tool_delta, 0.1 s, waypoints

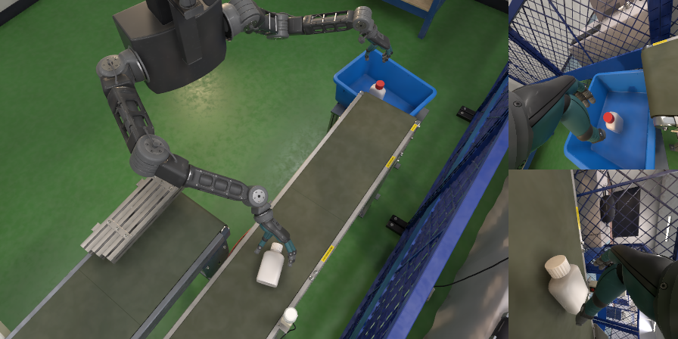R 41 1321 395, -20 71 -68, 96 0 -29, 96, tips 15 -12 123, 21 106 124, 4 106 125, -13 107 122. L 510 1312 1273, -1 100 -1, -100 -1 9, 58, tips 15 -10 124, 21 -83 125, 4 -83 125, -12 -84 122. Base. Camera 1639, -2 88 48, 100 2 0

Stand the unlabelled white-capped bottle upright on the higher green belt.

R511501524500500501495t500507502i500495501m500496500r500496500 L500500500499500500500t500501499i500499500m500500500r500500500 B500500500
